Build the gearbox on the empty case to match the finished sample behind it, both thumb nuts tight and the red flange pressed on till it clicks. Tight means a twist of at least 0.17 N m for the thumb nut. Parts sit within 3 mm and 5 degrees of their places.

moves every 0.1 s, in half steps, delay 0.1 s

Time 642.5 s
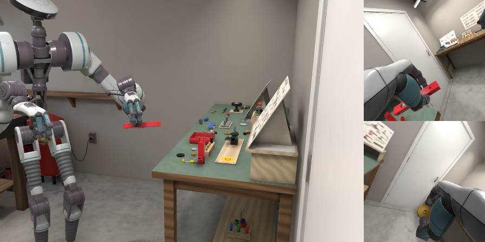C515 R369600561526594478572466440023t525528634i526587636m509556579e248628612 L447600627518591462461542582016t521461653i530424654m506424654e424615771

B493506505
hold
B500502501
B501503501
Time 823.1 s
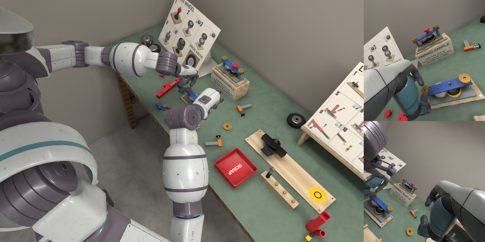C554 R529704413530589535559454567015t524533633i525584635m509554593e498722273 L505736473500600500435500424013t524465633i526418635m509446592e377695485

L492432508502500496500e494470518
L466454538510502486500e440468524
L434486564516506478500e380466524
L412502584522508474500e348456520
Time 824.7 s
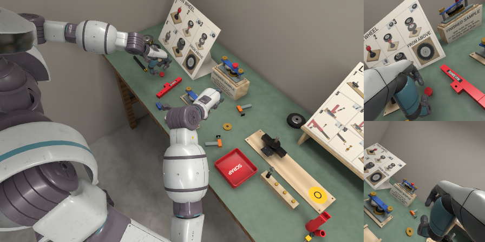C554 R529704413530589535559454567015t524533633i525584635m509554593e498722273 L469746513500600500423500436016t524468633i526416635m509446593e335668493

hold
hold
L506508496
L508514492
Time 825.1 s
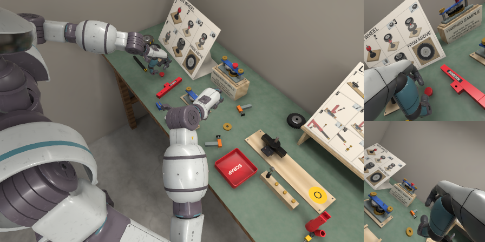C554 R529704413530589535559454567015t524533633i525584635m509554593e498722273 L469746513500600500423500436016t524468633i526416635m509446593e335668493

L506520492
L502520498502500502500
L500520500
L500518500
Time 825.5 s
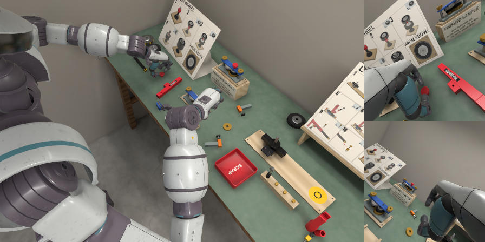C554 R529704413530589535559454567015t524533633i525584635m509554593e498722273 L470750512499600500423500436016t524468633i526416635m509446593e336671493

L500514500
L500508500
hold
hold
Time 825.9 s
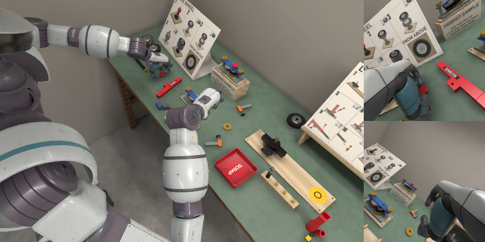C554 R529704413530589535559454567015t524533633i525584635m509554593e498722273 L470751513500600500423500436016t524468633i526416635m509446593e337672492

Lt500498500i500502500
Lt500495500i501505500
Lt500492500
Lt499497500i500505500
Lt500499499i500504498
Lt502491495i502512494m500500497
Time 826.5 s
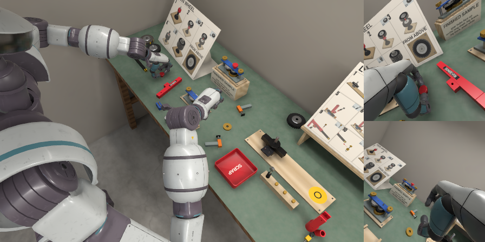C554 R529704413530589535559454567015t524533633i525584635m509554593e498722273 L470751512500600500423500436011t524464634i526419636m509446593e337672492

L500502500t503482491i504518490m500501496
Lt502481491i503518491m500500496
Lt502480492i503519491m500500496
Lm500500496
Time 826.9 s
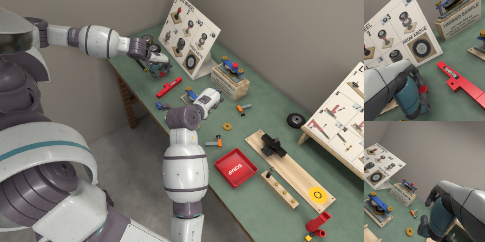C554 R529704413530589535559454567015t524533633i525584635m509554593e498722273 L470752512499600500423500436008t524463632i527422634m509447589e337672492

Lm500500496
Lm500500496
hold
L500494500m500500496
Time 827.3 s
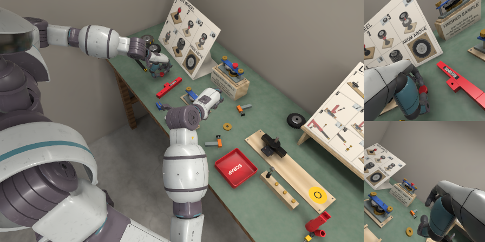C554 R529704413530589535559454567015t524533633i525584635m509554593e498722273 L470752512499600500423500436008t523463632i527422635m509446584e337672492

L500470498502502498500
L504442494506502494500e486470508
L512418482514504486500t505481491m500498498
L522408466522508480500
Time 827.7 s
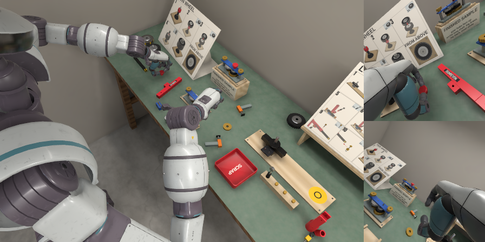C554 R529704413530589535559454567015t524533633i525584635m509554593e499722274 L470744512502600504423504437008t523463632i527422635m509446580e334667493

L536418444526510478500
L550434430526508476500
L560460416522508474500
L566474414518510476500e532558486
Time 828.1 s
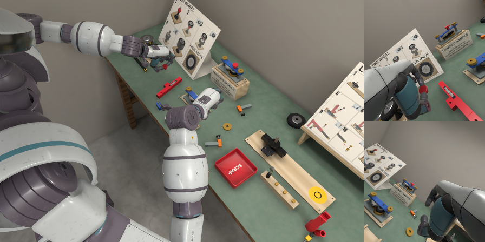C554 R528704413530589535559454567015t524533633i525584635m509554593e498722273 L477729503517597518422524443009t524463632i527422635m509444579e333668493

L570486412510510482500e550560486
L574490414502510492500
L574498414490510506500
L576500416482510518500
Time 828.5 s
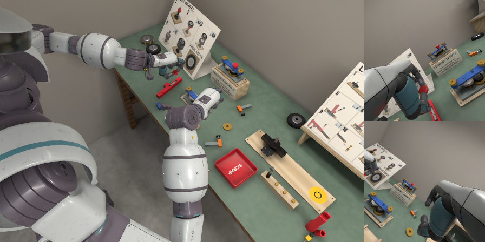C554 R528704413531589535558454567015t524533633i525584635m509554593e498722273 L492725486530592524422538450009t524463632i527422635m509444579e343680490

L580500418478510526500e624530500
L578504418478510530500e632524496
L574506422480508530500e632520490
L566512428484508526500e620518482
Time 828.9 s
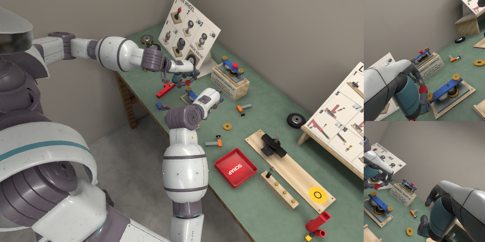C554 R529704413531589535559454567015t524533633i525584635m509554593e498722274 L507726468516598509414518452009t524463632i527422635m509444579e367688489

L548526448488506520500
L526534472492504512500
L508526490
hold
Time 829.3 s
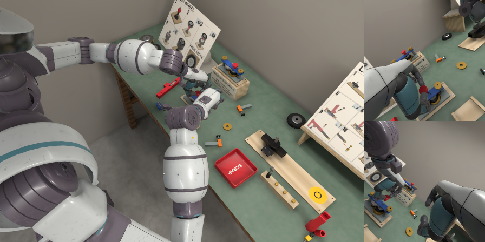C554 R529704413530589535559454567015t524533633i525584635m509554593e498722274 L517731457501600500411501455009t524463632i527422635m509444579e385692486

hold
hold
L502502500
L502504504
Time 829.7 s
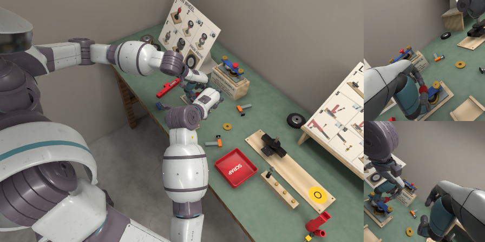C554 R528704413530589535559454567015t524533633i525584635m509554593e498722273 L517732456501600500411500455009t524463632i527422635m509444579e385692485

L502506506
L502508504
L500508502
L500508500
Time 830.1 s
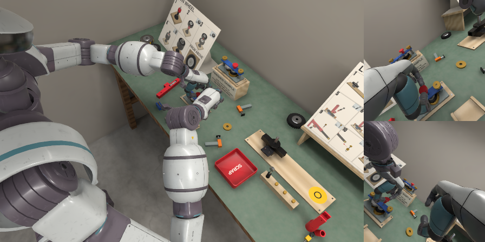C554 R529704413530589535559454567015t524533633i525584635m509554593e498722273 L517733457501600499411500455009t524463632i527422635m509444579e385692485

L500508500
L500508498
L500508500
L500506500
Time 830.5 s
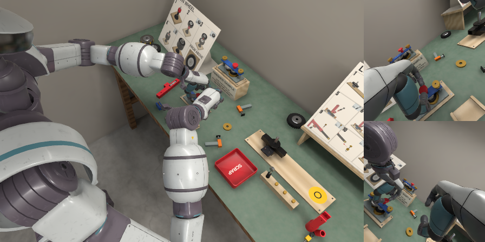C554 R529704413530589535559454567015t524533633i525584635m509554593e498722273 L517735457501600499411500455009t524463632i527422635m509444579e385693485

L500508500
L500508500
L500510500
L500508500
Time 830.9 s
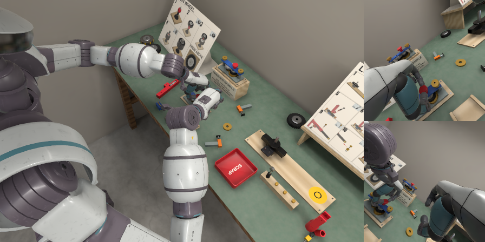C554 R529704413530589535559454567015t524533633i525584635m509554593e498722273 L517737457501600499411500455009t524463632i527422635m509444579e384694484

L500506500
L500504500t505481492
hold
hold
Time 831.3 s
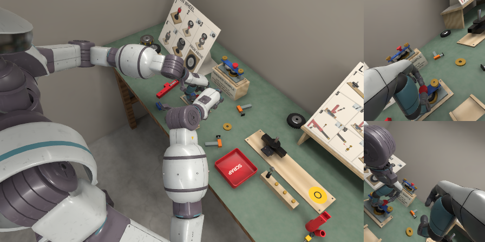C554 R528704413530589535559454567015t524533633i525584635m509554593e498722273 L517737457501600500411501455009t524463632i527422635m509444579e384694484

L500500500
hold
hold
hold
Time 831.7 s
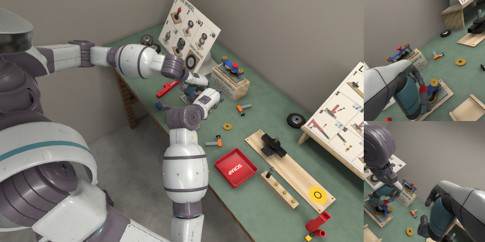C554 R529704413530589535559454567015t524533633i525584635m509554593e498722273 L517737457501600500411501455009t526463632i527422635m509444579e384694484

L500500500
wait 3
Lt502486495i502514494
Lt500496499i500504499
Lt500501500i500501500
Li500500499
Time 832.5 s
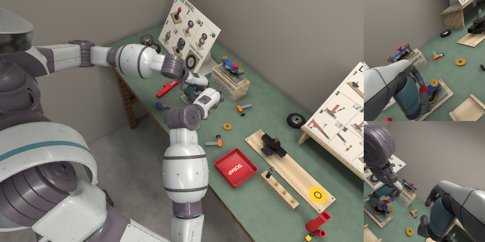C554 R529704413530589535559454567015t524533633i525584635m509554593e498722273 L517737457501600500411501455011t525464633i527421635m509444579e384694484

Lt500500499i500500499
Lt500501499i500500499
Lt500503500i500498500
Lt500504501i500498500
Lt500503500i500498500
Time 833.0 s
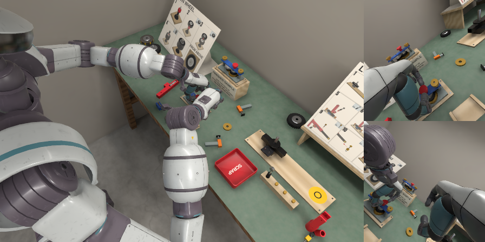C554 R529704413530589535559454567015t524533633i525584635m509554593e498722273 L517737457501600500411500455014t525466632i527419635m509444579e384694484

Lt500501500i500498500m500501503
Lt499499500i499498500m500502508
Lm500502509
Lm500501509
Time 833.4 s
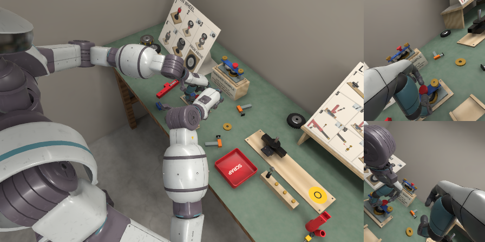C554 R529704413530589535559454567015t524533633i525584635m509554593e498722273 L517737457501600500411500455017t525468633i526417635m509446582e384694484

L500502500m500499506
L500500500m500499504
L500494500
L500484500
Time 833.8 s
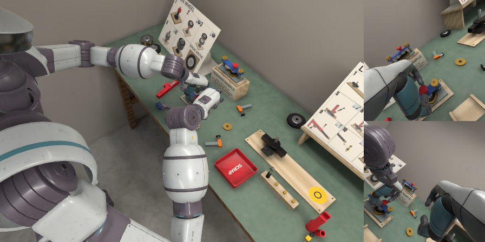C554 R529704413530589535559454567015t524533633i525584635m509554593e498722273 L517737457501600500411500455016t525468633i526416635m509446592e384694484

L498480500
L496482498m500500501
hold
hold
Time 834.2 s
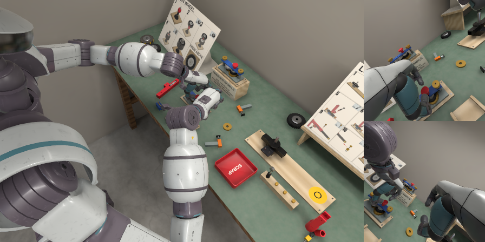C554 R529704413530589535559454567015t524533633i525584635m509554593e498722273 L517734457501600500411501455016t525468633i526416635m509446592e384693485

L500500502
Lt499497500i500503500
Lt500493500i501507500
Lt500490500i501510500
